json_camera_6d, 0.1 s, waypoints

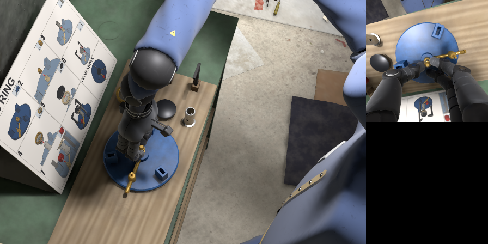R -109 56 1503, -6 48 87, -54 72 -44, 4, tips 0 -15 176, 15 15 178, -15 8 176. Camera 1428, 6 -48 -88
{"arm": {"position": [-0.109, 0.056, 1.503], "rotation": [0.839, 0.500, -0.216, -0.541, 0.719, -0.436], "gripper": 0.004, "thumb": [0.000, -0.015, 0.176], "index": [0.015, 0.015, 0.178], "middle": [-0.015, 0.008, 0.176]}}

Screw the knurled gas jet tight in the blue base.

{"arm": {"position": [-0.107, 0.055, 1.504], "rotation": [0.675, 0.666, -0.317, -0.735, 0.569, -0.369], "gripper": 0.000, "thumb": [0.000, -0.011, 0.174], "index": [0.015, 0.009, 0.176], "middle": [-0.015, 0.009, 0.176]}}
